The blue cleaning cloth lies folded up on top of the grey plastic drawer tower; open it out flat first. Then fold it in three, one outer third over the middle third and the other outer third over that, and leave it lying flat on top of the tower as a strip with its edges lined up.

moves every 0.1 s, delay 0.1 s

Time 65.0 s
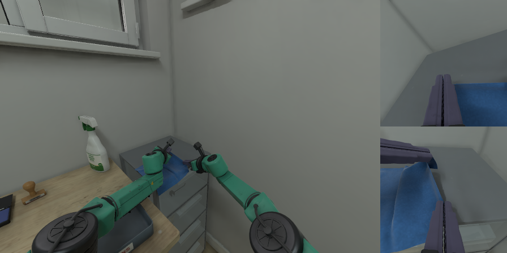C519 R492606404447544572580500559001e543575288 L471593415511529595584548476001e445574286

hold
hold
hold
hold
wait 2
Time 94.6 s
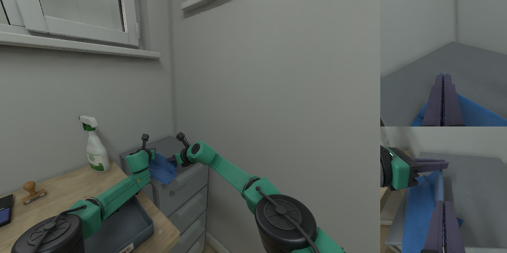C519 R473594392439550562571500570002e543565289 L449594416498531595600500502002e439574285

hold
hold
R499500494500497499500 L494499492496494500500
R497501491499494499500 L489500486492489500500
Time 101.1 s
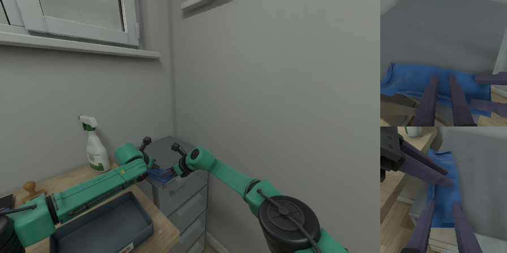C519 R470607380434561544555500583029e545567290 L459605388516569570597500477017e418567278

L497505491
L494501489
L494500488
L495500488
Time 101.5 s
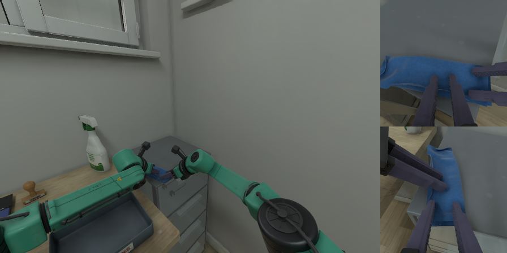C519 R470608380434561544555500583029e545568290 L458607384516569570597500477017e413568275

L496501491
L498502494
L500501497
hold
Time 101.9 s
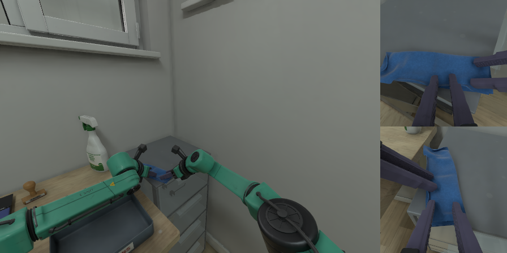C519 R470608380434561544555500583029e545568290 L456608381517569570597500477017e411569273

L500499499
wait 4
L500499500
hold
hold
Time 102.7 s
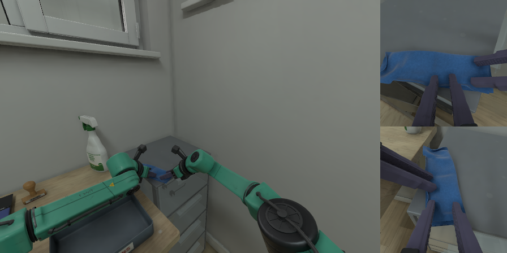C519 R470608380434561544555500583029e544568290 L456609382516569570597500477017e411569273

hold
R501499501501502501500 L500499503500502500500
R500500504501504502500 L500499507501503500500
R500500506501505502500 L500499509501503500500
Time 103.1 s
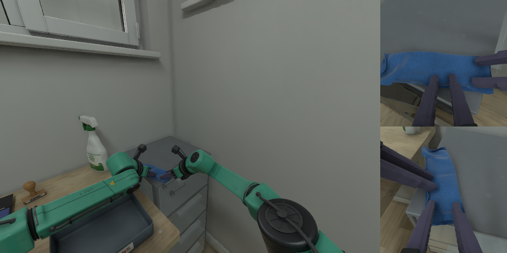C519 R469608381435560546558500582029e544569290 L455608383518569570597500475017e412568274

R499499506502505502500 L500499509501504500500
R499499506502505502500 L500498509502504500500
R500499505501504502500 L500498509502503499500
R500499505501504501500 L500499509501503499500
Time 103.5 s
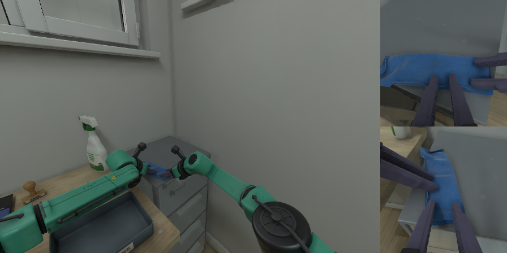C519 R469608385436557551563500578029e541570289 L455608388522568570595500470017e415568276

R500499505502505501500 L500499508501503500500
R500499502 L500499504501502500500
hold
hold
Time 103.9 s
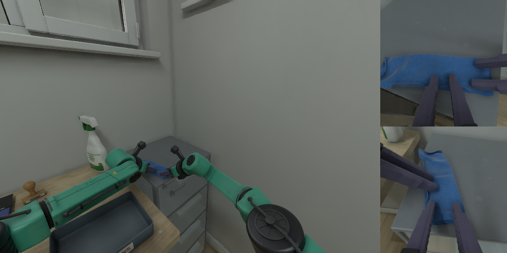C519 R468608387438556555566500575029e539571289 L455608390525567570594500467017e416568277

hold
L498498501500499500500
L495498504500498500500
R501499498 L493498505501496500500
L491498506502495500500
